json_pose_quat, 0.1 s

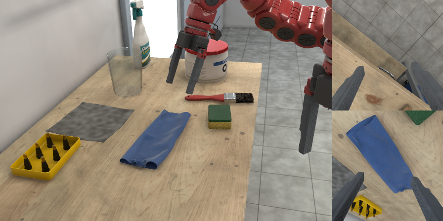R 652 -411 140, 38 4 -92, -9 100 0, 80. L 706 96 221, 0 0 -100, 0 100 0, 80. Camera 1096 342 529, -41 -78 -47, -87 49 -4
{"right": {"position": [0.652, -0.411, 0.140], "rotation": [0.196, -0.044, 0.980, 0.009], "gripper": 0.080}, "left": {"position": [0.706, 0.096, 0.221], "rotation": [0.002, -0.001, -1.000, 0.000], "gripper": 0.080}}

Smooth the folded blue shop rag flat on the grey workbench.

{"right": {"position": [0.654, -0.411, 0.140]}, "left": {"position": [0.707, 0.096, 0.221], "rotation": [0.001, 0.000, -1.000, 0.000]}}
